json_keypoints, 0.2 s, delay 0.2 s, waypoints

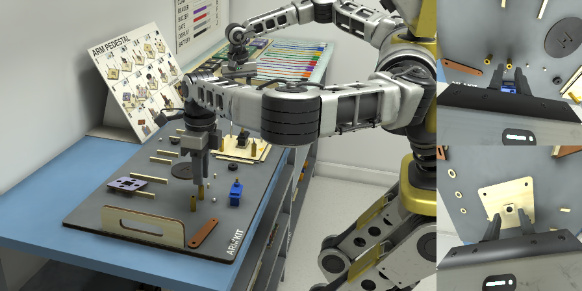R 518 -258 63, -12 -4 -99, 94 33 -12, 37. L 440 287 74, -1 0 -100, 4 -100 0, 25. Base. Camera 97 1110 588, 31 -84 -44, -94 -35 1
{"right": {"points": [532.2, -253.4, 182.0, 491.7, -267.2, 66.3, 544.9, -248.4, 59.4]}, "left": {"points": [440.9, 287.4, 193.6, 441.0, 265.0, 73.6, 439.4, 309.6, 73.6]}, "base": [0.0, 0.0, 0.000]}

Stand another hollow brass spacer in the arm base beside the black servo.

{"right": {"points": [533.3, -252.8, 182.0, 492.3, -266.6, 66.5, 545.5, -248.0, 59.3]}, "left": {"points": [440.3, 287.3, 179.6, 441.0, 265.0, 59.6, 439.4, 309.6, 59.6]}, "base": [0.1, 0.0, 0.001]}
